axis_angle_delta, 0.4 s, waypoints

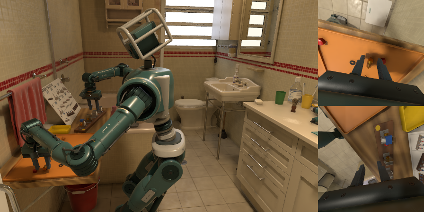R 400 -255 143, -2 -20 -98, 100 -9 0, 36. L 471 258 37, 4 -21 -98, 98 18 0, 36. Base. Camera -60 1086 590, 3 -95 -30, -100 -3 2

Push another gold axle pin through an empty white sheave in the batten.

right position: 0.0 -0.1 0.0; rotation: -0.54 -0.62 0.56 0.4
left position: 0.0 0.0 -1.2; rotation: 0.03 0.08 -1.00 0.5
base: 0.0 0.0 0.0
